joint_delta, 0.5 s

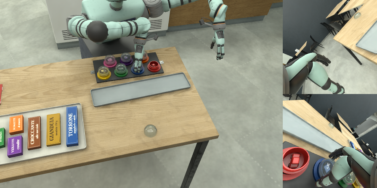R joints 139 33 -91 121 -131 125 -71, 431 -8 841, 0 0 -100, 76 -65 0, 69, tips 13 -2 105, 18 79 106, 3 80 106. L joints 117 100 -80 105 117 -73 40, 597 339 930, 0 0 -100, -97 26 0, 72, tips 13 3 104, 17 -81 106, 4 -81 106. Torso joints 73. Base. Camera 1335 -523 1822, -56 33 -76, 48 88 3

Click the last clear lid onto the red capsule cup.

R513508505496511503486503t500499500i500503500m500502500 L500500500500500500500501t500500500i500500500m500500500 B500500500
